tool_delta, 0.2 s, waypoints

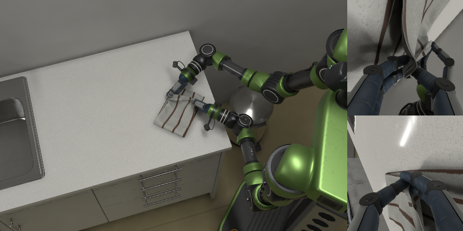R -25 1898 1007, -61 66 -44, 33 72 61, 0, tips 0 -2 144, 12 0 146, -12 9 145. L 82 1901 967, -63 50 59, -63 -77 -3, 0, tips 0 9 145, 12 -2 147, -12 -2 147. Camera 1951, -1 90 43, 100 1 0

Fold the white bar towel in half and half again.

R500511500501500500501t500518489i500484491m500486494 L495491505501500502500t500478488i500519490m500518490
